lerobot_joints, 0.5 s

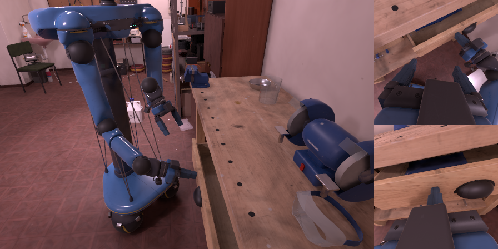R joints 9 14 77 66 -57 -76, 661 -136 60, 66 67 -34, 71 -70 0, 0. L joints -46 16 118 -28 -109 36, 477 -57 190, 57 4 -82, 9 -100 1, 94. Torso joints 572. Camera 1094 -683 718, -56 66 -50, 77 64 -2
{"right_j1.pos": 9.2, "right_j2.pos": 13.8, "right_j3.pos": 76.5, "right_j4.pos": 66.0, "right_j5.pos": -57.3, "right_j6.pos": -76.1, "right_grip.pos": 0, "left_j1.pos": -46.2, "left_j2.pos": 16.5, "left_j3.pos": 118.0, "left_j4.pos": -27.7, "left_j5.pos": -108.5, "left_j6.pos": 36.2, "left_grip.pos": 100, "t1.pos": 571.7}

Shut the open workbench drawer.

{"right_j1.pos": 0.8, "right_j2.pos": 25.2, "right_j3.pos": 56.3, "right_j4.pos": 76.6, "right_j5.pos": -45.6, "right_j6.pos": -86.6, "right_grip.pos": 0, "left_j1.pos": -46.1, "left_j2.pos": 16.5, "left_j3.pos": 118.0, "left_j4.pos": -27.6, "left_j5.pos": -108.5, "left_j6.pos": 36.2, "left_grip.pos": 100, "t1.pos": 571.7}
